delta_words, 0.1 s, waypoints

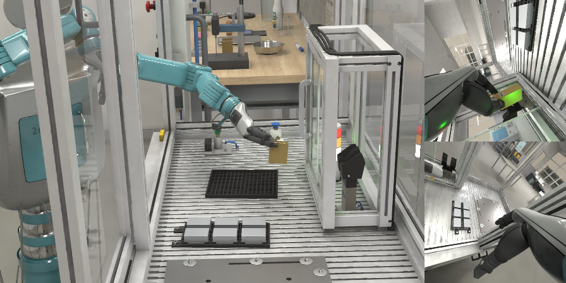R -258 475 1582, 0 100 0, 70 0 -72, 96, tips 15 -12 123, 21 106 124, 4 106 125. L 140 632 1694, 87 50 -6, 6 3 100, 1, tips 16 -35 124, 16 -59 125, 7 -44 63. Camera 818, -1 35 94, 100 4 0

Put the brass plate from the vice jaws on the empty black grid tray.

R right 0 tipaway 0 L left 71 down 55 away 105 tipnear 1 cw 10 close 1t503466482i507534481m500500500
